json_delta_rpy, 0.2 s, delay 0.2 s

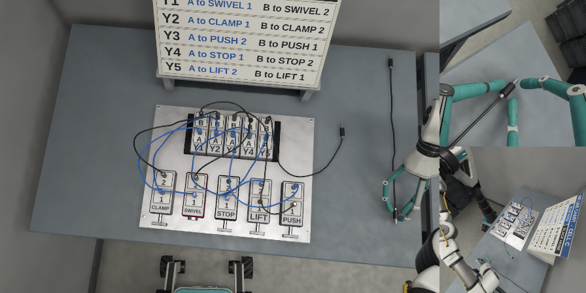R 404 -544 26, -66 8 -75, -26 91 33, 25, tips 0 -19 200, 17 9 200, -16 9 200. Base. Camera 310 -67 1083, 24 1 -97, 2 -100 -1

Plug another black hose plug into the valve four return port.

{"arm": {"position": {"x": -0.2, "y": 0.1, "z": -3.6}, "rotation": {"roll": 0.1, "pitch": 0.4, "yaw": 0.0}, "grip": 0.10}}
